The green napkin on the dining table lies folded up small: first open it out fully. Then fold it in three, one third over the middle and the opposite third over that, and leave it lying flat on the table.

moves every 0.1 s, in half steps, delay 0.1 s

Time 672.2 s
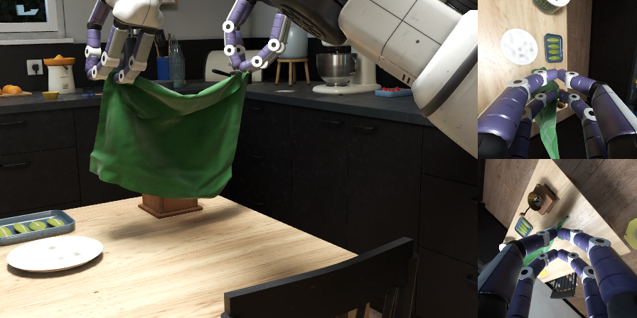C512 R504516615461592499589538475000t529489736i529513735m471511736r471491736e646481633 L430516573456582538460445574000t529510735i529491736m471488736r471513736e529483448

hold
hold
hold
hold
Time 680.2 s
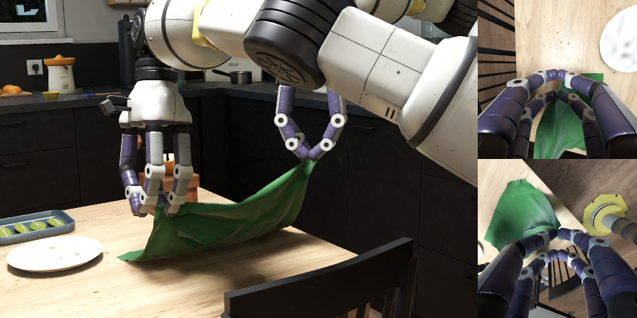C512 R538560563498599490598500478000t529489736i529513735m471511736r471491736e640487632 L458578530496597476441517579000t529510735i529491736m471487737r471512736e520498448

hold
hold
hold
hold
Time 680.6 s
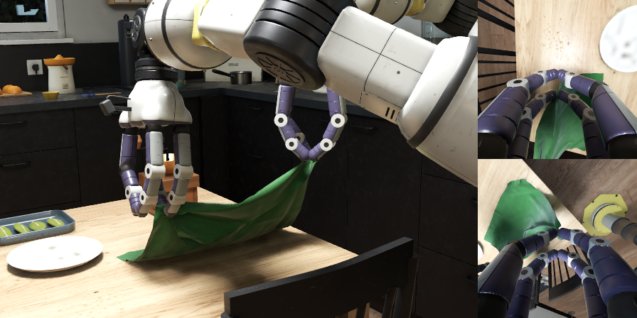C512 R538560563498599490598500478000t529489736i529513735m471511736r471491736e640487632 L458578530496597476441517579000t529510735i529491736m471487737r471512736e520498448

hold
hold
hold
hold
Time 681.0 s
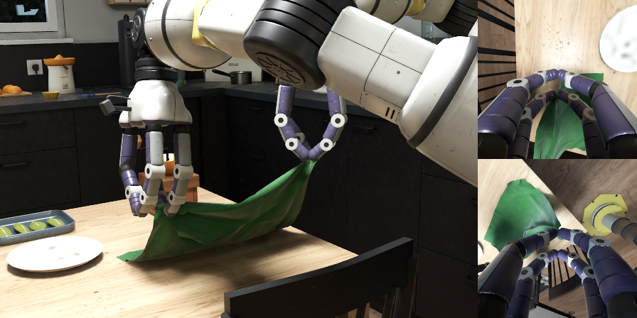C512 R538560563498599490598500478000t529489736i529513735m471511736r471491736e640487632 L458578530496597476441517579000t529510735i529491736m471487737r471511735e520498448

hold
hold
hold
hold
